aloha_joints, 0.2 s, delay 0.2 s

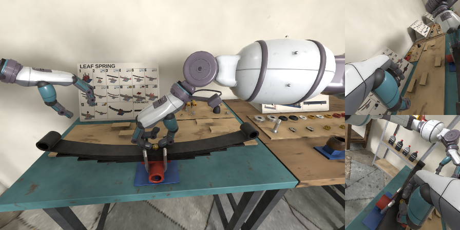R joints 140 44 -95 119 121 -52 -32, 573 27 100, -1 7 -100, -16 99 7, 6, tips 24 39 133, 26 77 136, 8 54 93. L joints -23 106 70 110 116 -46 -20, 719 298 170, 17 -20 -97, -63 73 -26, 57, tips 21 -19 153, 30 -97 155, 6 -96 155. Torso joints 270. Base. Head -4 31. Camera 270 -6 392, 85 -6 -52, -7 -100 0
[-0.395, 1.842, 1.221, 1.928, 2.031, -0.804, -0.345, 0.48, 0.021, -0.019, 0.153, 0.030, -0.097, 0.155, 0.006, -0.096, 0.155, 2.449, 0.763, -1.658, 2.072, 2.107, -0.912, -0.551, 0.05, 0.024, 0.039, 0.133, 0.026, 0.077, 0.136, 0.008, 0.054, 0.093, 0.270, 0.000, 0.000, 0.000, -0.070, 0.542]

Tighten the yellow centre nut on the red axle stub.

[-0.395, 1.841, 1.220, 1.929, 2.031, -0.803, -0.345, 0.48, 0.021, -0.019, 0.153, 0.030, -0.097, 0.155, 0.006, -0.096, 0.155, 2.408, 0.726, -1.620, 2.007, 2.203, -1.018, -0.743, 0.05, 0.024, 0.040, 0.133, 0.026, 0.077, 0.136, 0.008, 0.054, 0.093, 0.271, 0.000, 0.000, 0.000, -0.069, 0.542]
